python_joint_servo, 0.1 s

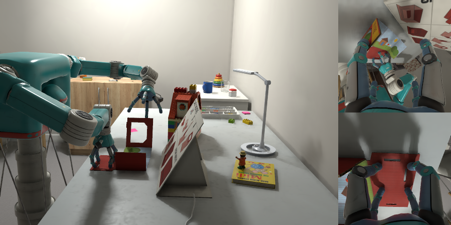R joints 64 26 -77 109 -116 88 138, 332 -49 15, 0 0 -100, -72 69 0, 73, tips 0 -43 123, 44 0 123, 0 43 123, -42 0 123. L joints 66 60 -59 98 -63 58 39, 481 136 198, -1 -72 -69, 100 -2 0, 126, tips 0 73 123, 73 0 123, 0 -73 123, -73 0 123. Torso joints 392. Base. Camera 645 -1297 538, -4 97 -23, 100 4 2
right.servo_j([1.124, 0.460, -1.349, 1.907, -2.019, 1.542, 2.408])
right.gripper.move(0.073)
right.move_thumb(0.000, -0.043, 0.123)
right.move_index(0.044, 0.000, 0.123)
right.move_middle(0.000, 0.043, 0.123)
right.move_ring(-0.042, 0.000, 0.123)
left.servo_j([1.145, 1.051, -1.025, 1.712, -1.091, 1.016, 0.679])
left.gripper.move(0.126)
left.move_thumb(0.000, 0.073, 0.123)
left.move_index(0.073, 0.000, 0.123)
left.move_middle(0.000, -0.073, 0.123)
left.move_ring(-0.073, 0.000, 0.123)
torso.move(0.392)
base.move(0.000, 0.000, 0.000)

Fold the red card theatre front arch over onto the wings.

right.servo_j([1.111, 0.462, -1.361, 1.901, -2.038, 1.527, 2.405])
right.gripper.move(0.072)
right.move_index(0.039, 0.000, 0.124)
right.move_ring(-0.039, 0.000, 0.124)
left.servo_j([1.241, 0.996, -1.070, 1.714, -1.153, 1.031, 0.803])
left.move_thumb(0.000, 0.073, 0.124)
left.move_index(0.072, 0.000, 0.124)
left.move_middle(0.000, -0.073, 0.124)
